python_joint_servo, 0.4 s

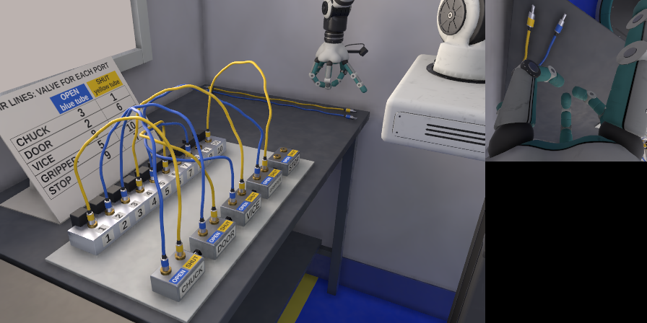R joints 48 50 87 0 43 -112, 457 -445 978, -1 1 -100, 45 89 1, 21, tips 0 -19 132, 112 -37 129, 11 15 133, -11 15 132, -113 -37 129. Torso joints 840. Base. Camera 54 900 1442, 42 -77 -47, -88 -47 -1
arm.servo_j([0.844, 0.876, 1.526, 0.003, 0.751, -1.950])
arm.gripper.move(0.021)
arm.move_thumb(0.000, -0.019, 0.132)
arm.move_index(0.112, -0.037, 0.129)
arm.move_middle(0.011, 0.015, 0.133)
arm.move_ring(-0.011, 0.015, 0.132)
arm.move_little(-0.113, -0.037, 0.129)
torso.move(0.840)
base.move(0.000, 0.000, 0.000)

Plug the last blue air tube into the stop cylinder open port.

arm.servo_j([0.932, 1.002, 1.456, -0.004, 0.685, -2.419])
arm.gripper.move(0.022)
arm.move_thumb(0.000, -0.020, 0.133)
arm.move_index(0.112, -0.037, 0.130)
arm.move_middle(0.011, 0.014, 0.132)
arm.move_ring(-0.011, 0.016, 0.132)
arm.move_little(-0.113, -0.036, 0.129)
